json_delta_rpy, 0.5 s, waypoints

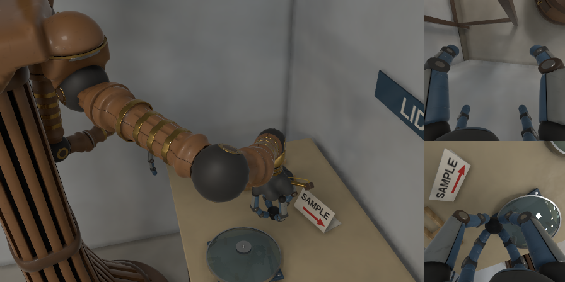R 537 -430 946, 11 5 -99, -98 17 -10, 35, tips 0 -28 179, 26 0 178, 0 27 178, -29 1 179. L 503 346 702, 33 -10 -94, -85 -45 -25, 195, tips 0 110 179, 110 0 179, 0 -110 179, -110 0 179. Base. Camera -99 -1219 1911, 39 72 -57, 86 -50 -5

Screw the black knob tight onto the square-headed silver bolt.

{"right": {"position": {"x": -104.4, "y": -12.5, "z": -14.0}, "rotation": {"roll": 1.2, "pitch": 1.3, "yaw": 17.6}, "grip": 0.11, "thumb": {"thumb_x": 0.0, "thumb_y": 7.3, "thumb_z": -3.7}, "index": {"index_x": -9.8, "index_y": -0.3, "index_z": -4.3}, "middle": {"middle_x": -0.4, "middle_y": -9.7, "middle_z": -5.0}, "ring": {"ring_x": 11.9, "ring_y": -0.8, "ring_z": -5.3}}, "left": {"position": {"x": 0.1, "y": 0.1, "z": -0.1}}, "base": {"forward": 0.0, "left": -0.1, "turn_left": 0.0}}
